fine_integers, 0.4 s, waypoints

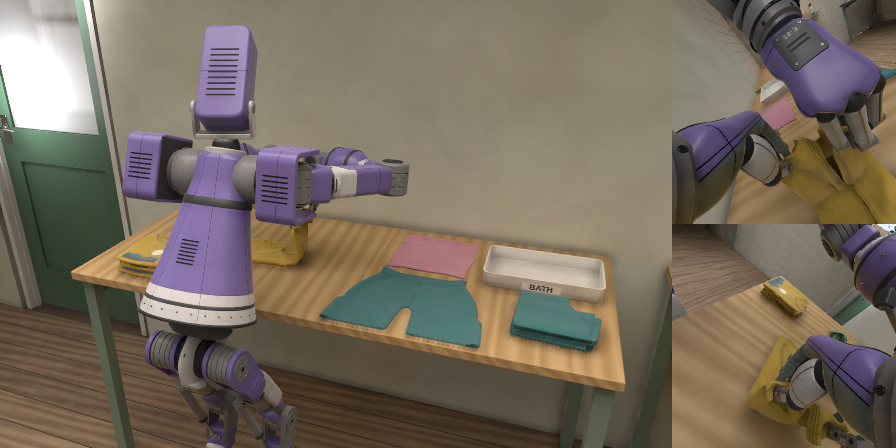R 408 -16 152, 1 -13 -99, -9 99 -13, 2, tips 16 40 123, 22 57 125, 4 58 125, -13 54 122. L 515 -9 153, 1 -13 -99, -8 99 -13, 1, tips 16 -42 122, 21 -58 125, 4 -59 124, -12 -55 122. Base. Camera -1122 -771 879, 85 34 -39, 37 -93 -1
40798,-1643,15193,-1383,31244,-2039,219,1578,4010,12280,2159,5667,12469,407,5790,12464,-1258,5359,12206,51505,-862,15311,-1339,31242,-1972,117,1645,-4234,12184,2140,-5817,12474,382,-5884,12414,-1239,-5470,12203,0,0,0

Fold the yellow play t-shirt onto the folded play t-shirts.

40415,3107,16010,-1362,31094,-3179,0,1651,5095,11838,2038,4967,12209,450,5476,12346,-1246,5411,12165,51109,4010,16027,-1374,31161,-3194,0,1717,-5098,11861,2087,-5048,12160,407,-5681,12311,-1238,-5490,12197,-6,1,0
